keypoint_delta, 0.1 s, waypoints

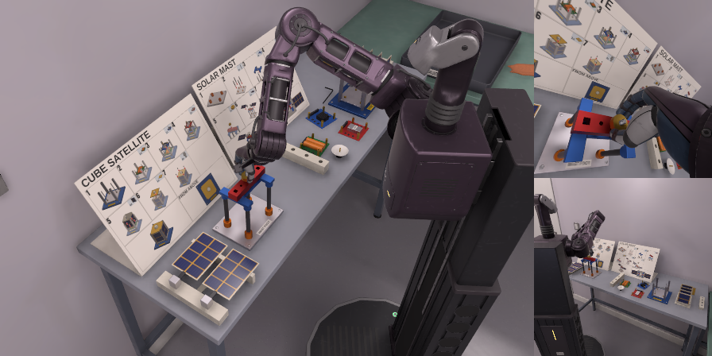R -53 912 904, 0 100 -1, -49 1 87, 23, tips 14 22 104, 20 57 105, 6 59 105, -8 35 47, -18 35 43. Base. Camera 1099, 0 71 70, 100 0 0

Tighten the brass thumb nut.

R500499500506501497496500506t499498500i500504500m500503500r500499501l500500500 B500501500
